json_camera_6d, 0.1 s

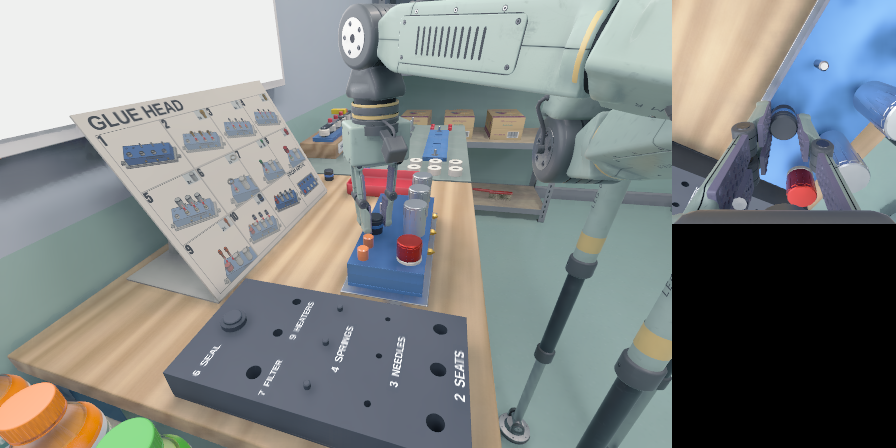R 63 -13 504, 6 87 48, 97 -16 16, 24. Base. Camera 277, -6 -87 -48
{"arm": {"position": [0.063, -0.013, 0.504], "rotation": [-0.216, -0.460, 0.861, 0.974, -0.157, 0.161], "gripper": 0.024}, "base": [0.000, 0.000, 0.000]}

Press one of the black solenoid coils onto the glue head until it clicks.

{"arm": {"position": [0.063, -0.013, 0.504], "rotation": [-0.216, -0.460, 0.861, 0.974, -0.157, 0.161], "gripper": 0.015}, "base": [0.000, 0.000, 0.000]}
